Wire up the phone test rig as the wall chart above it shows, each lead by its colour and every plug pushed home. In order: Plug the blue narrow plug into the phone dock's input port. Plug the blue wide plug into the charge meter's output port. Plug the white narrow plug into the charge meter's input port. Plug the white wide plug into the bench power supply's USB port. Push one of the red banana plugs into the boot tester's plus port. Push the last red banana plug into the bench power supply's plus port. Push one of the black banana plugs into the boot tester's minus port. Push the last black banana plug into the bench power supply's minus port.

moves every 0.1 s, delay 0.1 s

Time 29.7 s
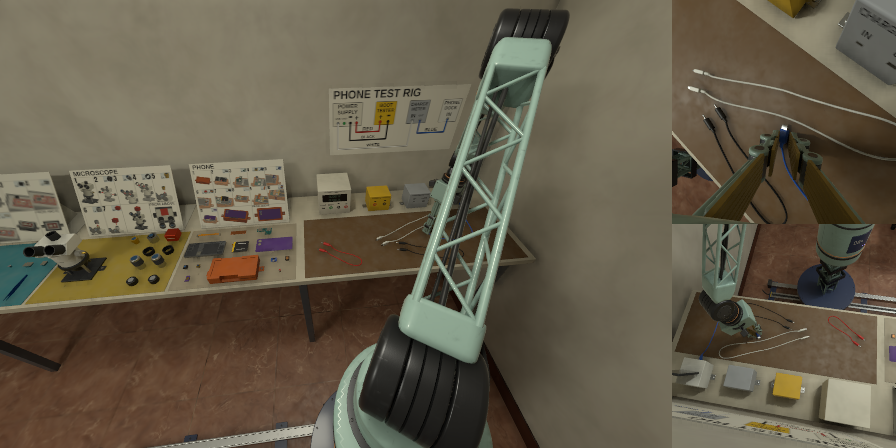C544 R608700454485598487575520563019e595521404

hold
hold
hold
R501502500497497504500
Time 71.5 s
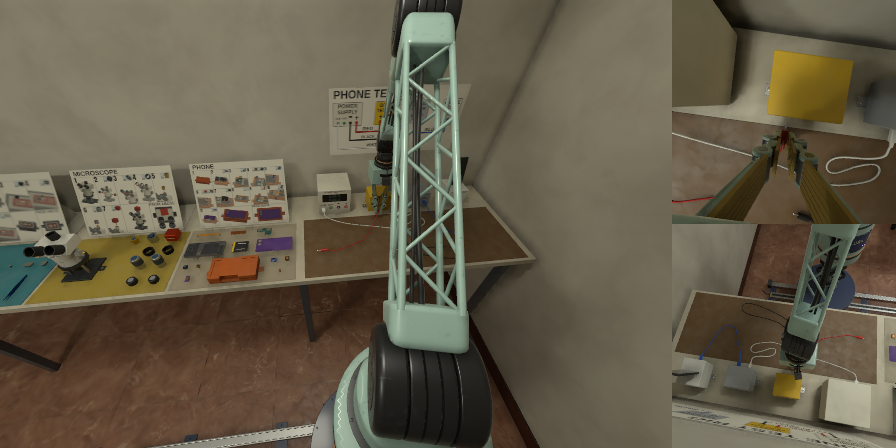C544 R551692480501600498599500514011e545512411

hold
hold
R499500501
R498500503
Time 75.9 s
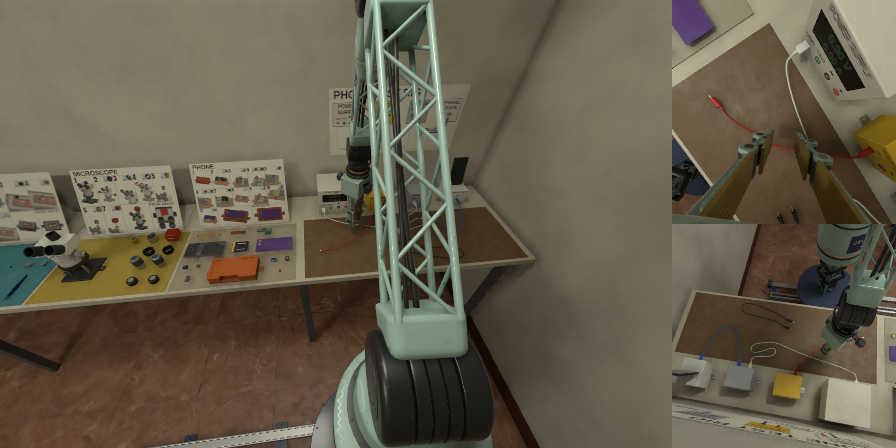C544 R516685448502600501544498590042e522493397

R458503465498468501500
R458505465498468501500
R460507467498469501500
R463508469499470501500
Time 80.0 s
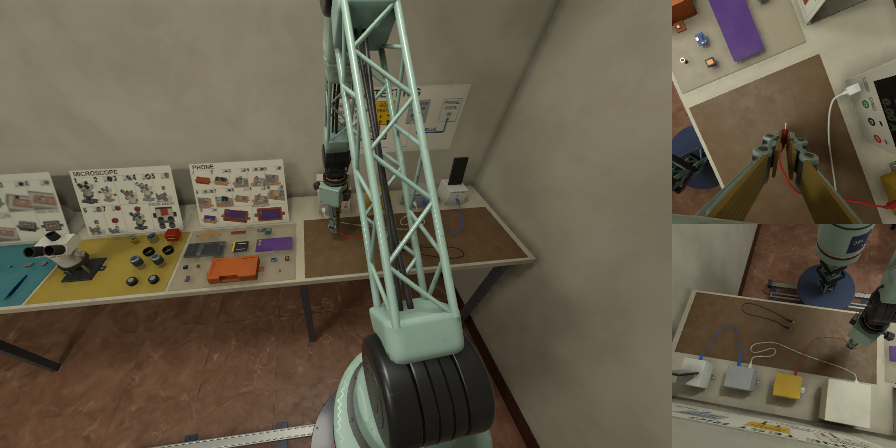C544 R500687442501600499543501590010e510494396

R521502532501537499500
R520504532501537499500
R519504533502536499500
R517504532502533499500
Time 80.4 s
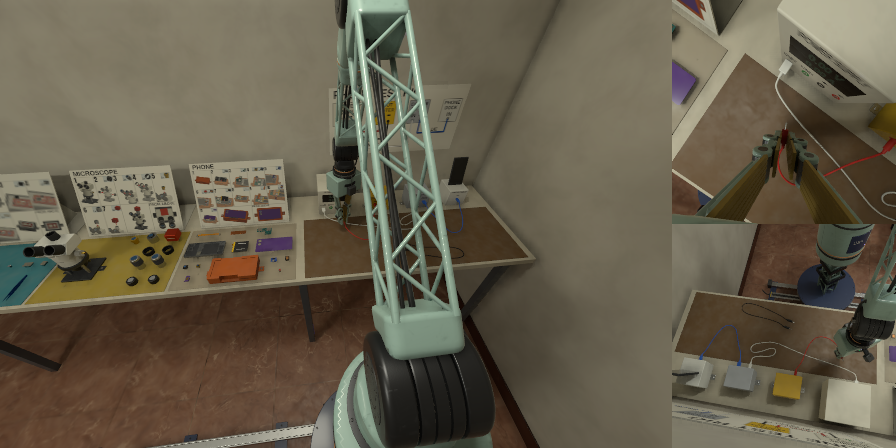C544 R508688456501600498584501554010e517499401

R513505529501526499500
R508505527501518500500
R503506523502510500500
R500507520502504499500
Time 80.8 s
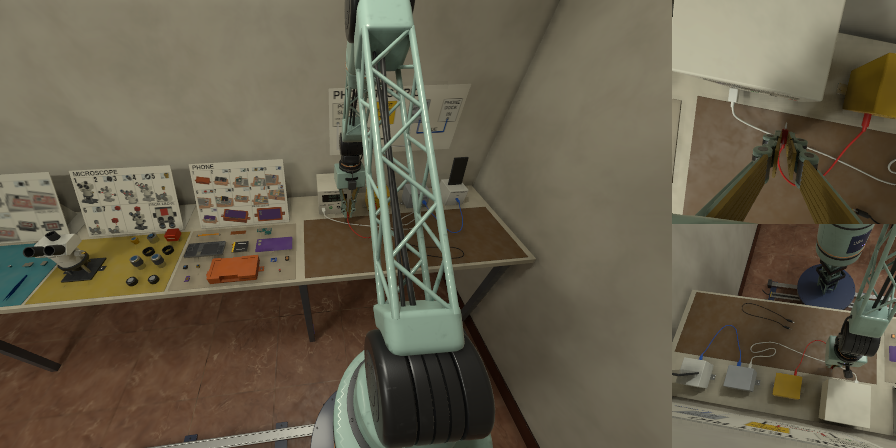C544 R514690469500600497599500517010e521505407

R499505514
R499503509
R499501505
hold
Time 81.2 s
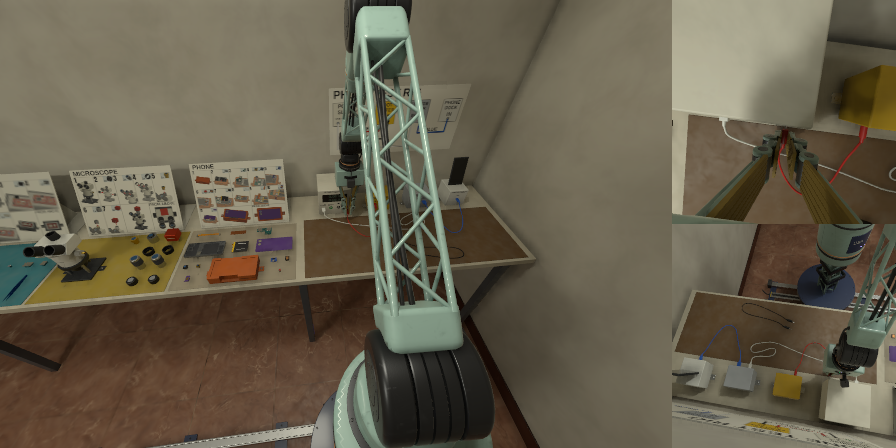C544 R514692476501600498599499513010e521509409

hold
hold
hold
R499501501
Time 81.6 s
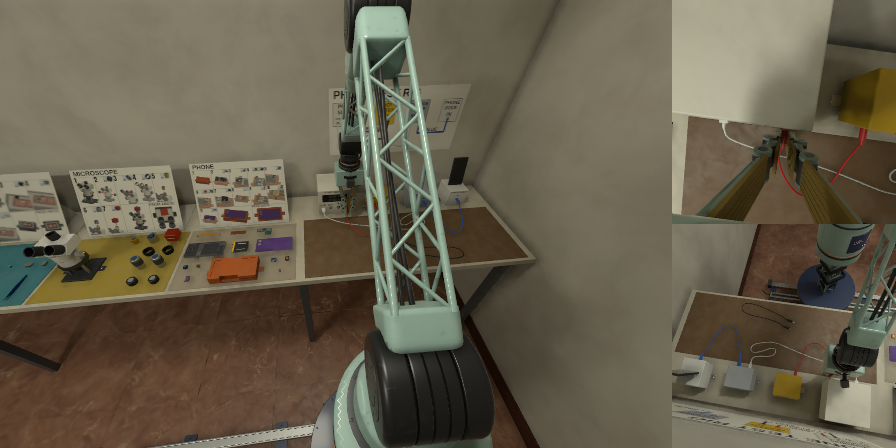C544 R514692476501600499599499513010e521509409

R498501503
R498501505
R499500506
R499499506
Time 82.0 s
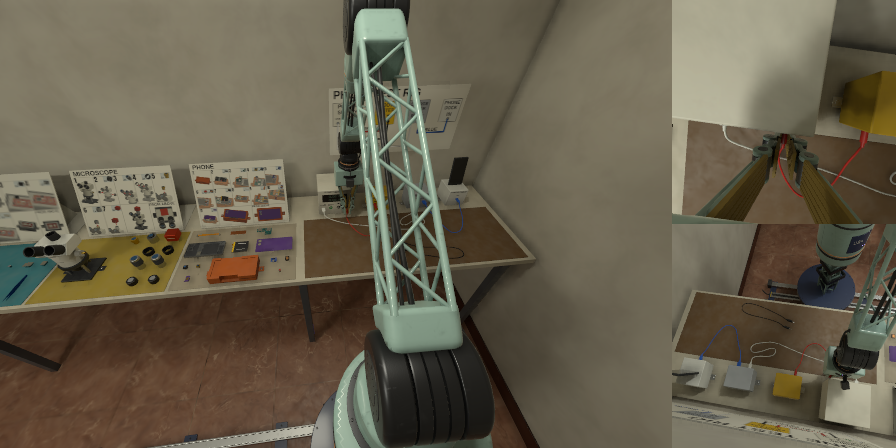C544 R513692478501600499599499513010e520510410

R499499506
R499500505
R499500506
R499499506
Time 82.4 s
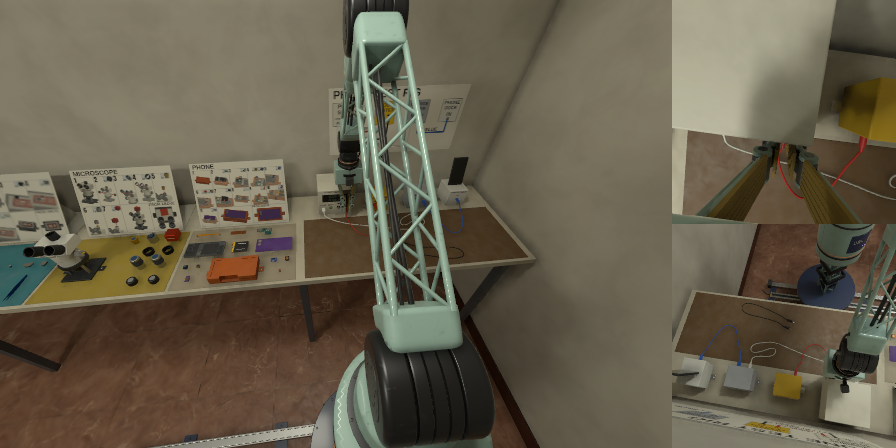C544 R513692480501600498599499513010e520511411

R499499507
R499499507
R499499508
R499499509
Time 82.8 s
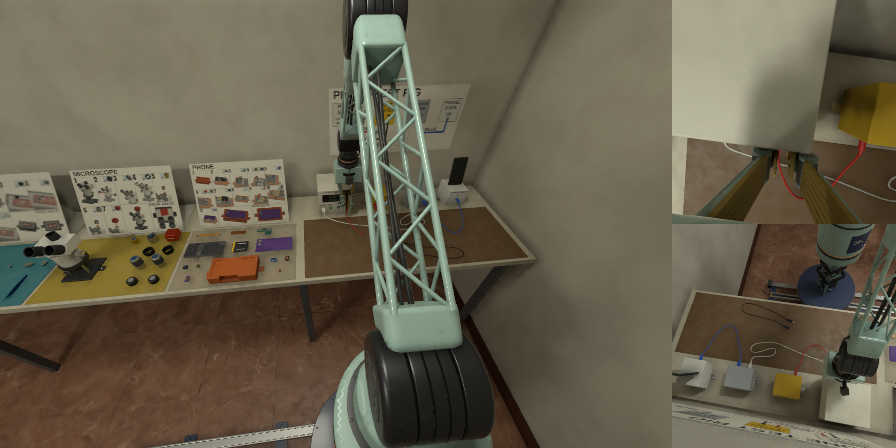C544 R513692481501600497599499513010e520512411

R499499509
R499499508502500501500
R500500500500500500500
R500499499501500500500
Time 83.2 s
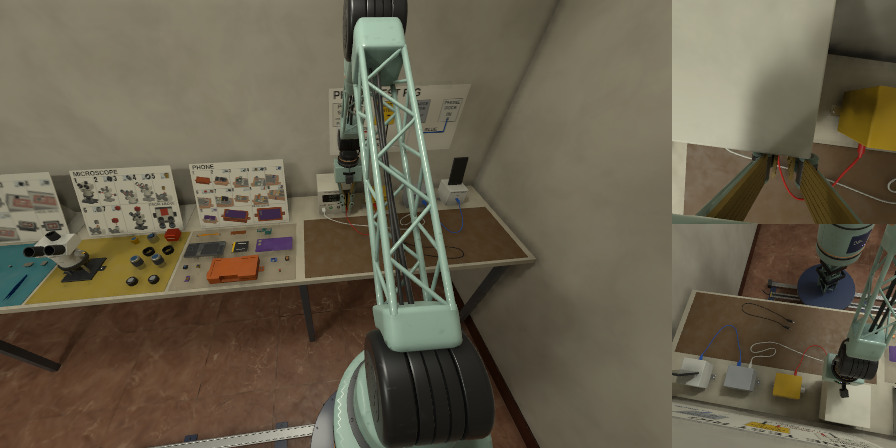C544 R512692482501600497599500513010e520513412

hold
hold
hold
hold
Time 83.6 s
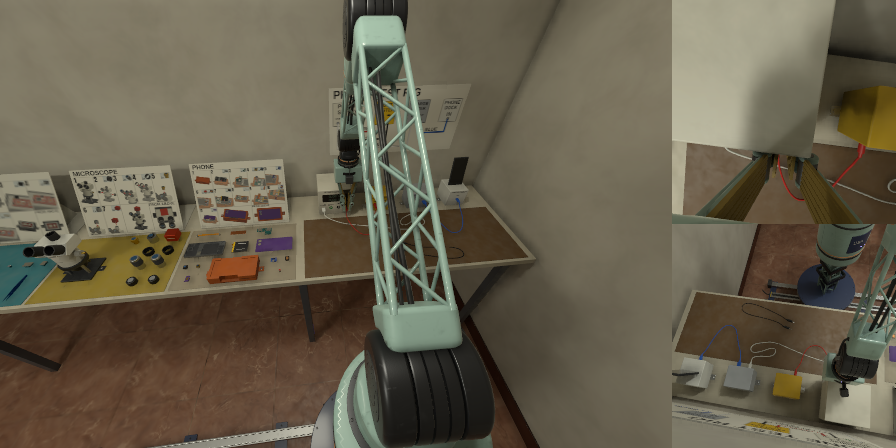C544 R513692482501600497599500513010e520513412

R500500500500500500500
hold
hold
hold
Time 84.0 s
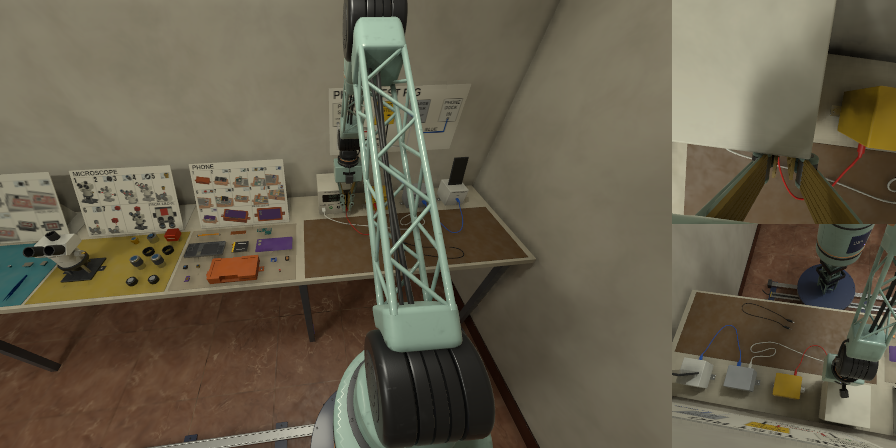C544 R513692482501600496599500513010e520513412

R500500500501500500515
R500499500500500500512
hold
hold
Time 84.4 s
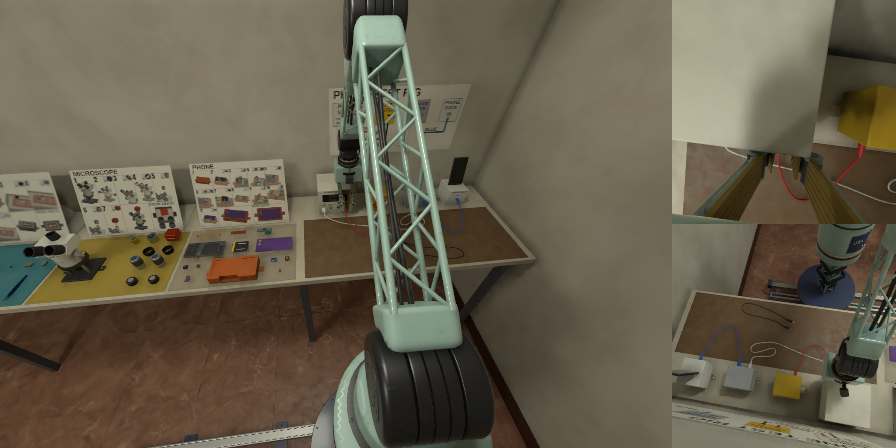C544 R513692482501600498599500513023e520513412

hold
R500498498
R500494495501500500500
R502488489502499500500
R505484483501497500519
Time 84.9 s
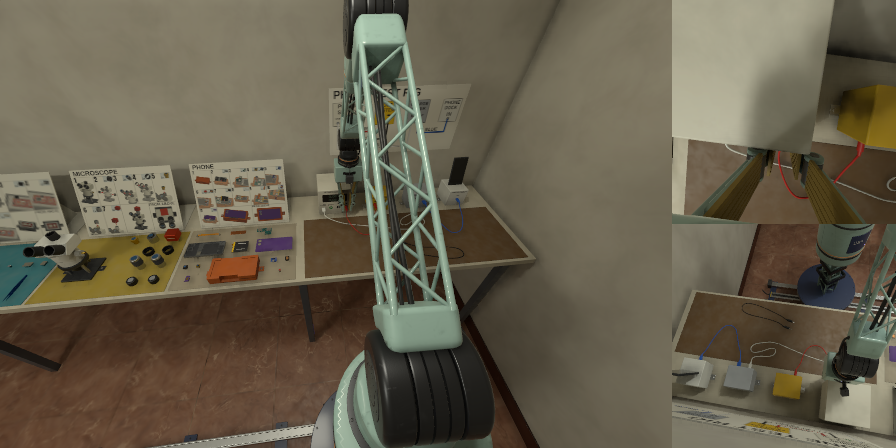C544 R513691481501600498599500513023e520511411

R514484477500491500500
R523488470499485500500
R533493467499480500500
R540496467499475500500
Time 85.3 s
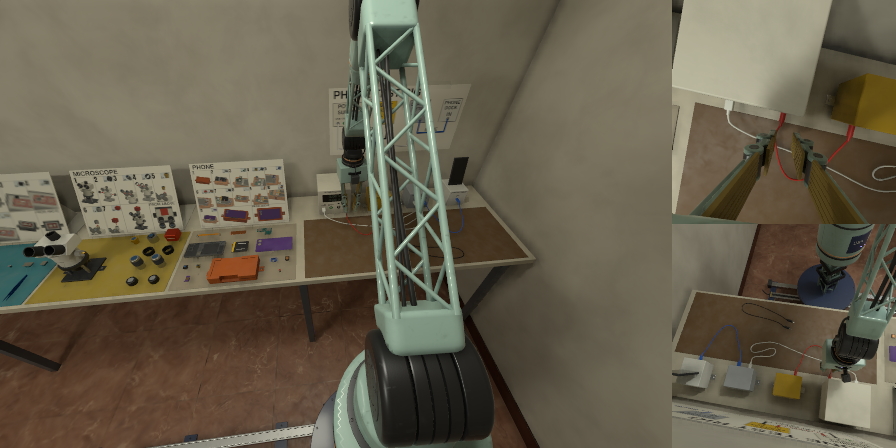C544 R518685472501600500597499526037e524502404

R544500468498472500500
R547502468498470500500
R549503470499470499500
R550503471499470499500
